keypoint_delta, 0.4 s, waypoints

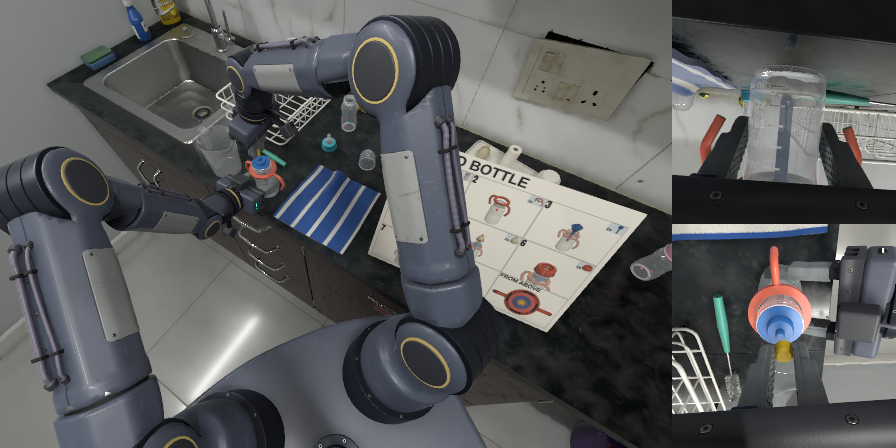R -185 552 534, -20 97 13, -52 0 -86, 15. L -184 666 538, 47 37 80, -86 0 51, 56. Base. Head -23 59. Camera 716, 0 86 51, 100 0 0

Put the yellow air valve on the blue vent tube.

R502505500495501494502500506 L500501500508501494491501504 B500500500 E501500
